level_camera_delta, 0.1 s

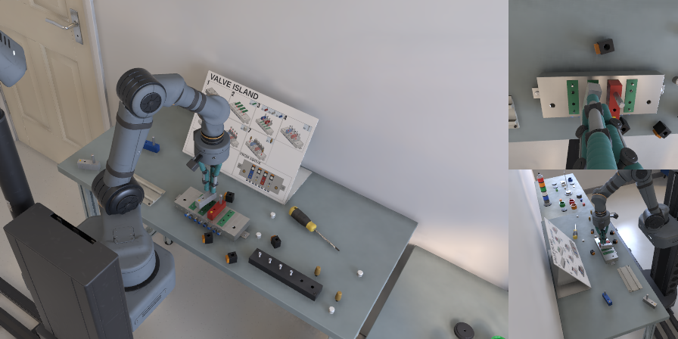R -49 1121 1073, -1 100 1, 99 1 16, 8. Base. Camera 2087, 5 69 72, 100 -7 0

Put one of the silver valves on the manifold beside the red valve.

R502509498499499500492 B500500500
